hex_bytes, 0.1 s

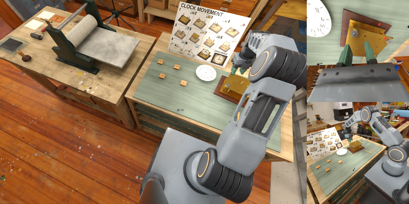R 467 586 478, 11 99 -10, 99 -12 -5, 34. Base. Camera 729, 0 90 44, 100 0 0

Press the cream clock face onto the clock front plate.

77E7F281A6F97125DDA2F800800800
